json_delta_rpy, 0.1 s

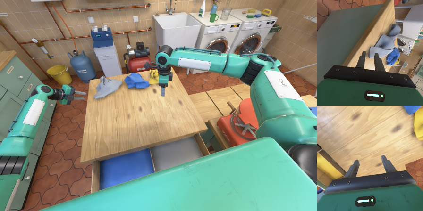R 614 -191 977, 0 0 -100, 94 -34 0, 70. L 801 310 879, 42 -57 -70, 40 -58 71, 26. Base. Camera 129 -20 1475, 59 -17 -78, -28 -96 0

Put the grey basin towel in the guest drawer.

{"left": {"position": {"x": 3.4, "y": -5.4, "z": -0.5}, "rotation": {"roll": 3.3, "pitch": 0.7, "yaw": 0.7}}}
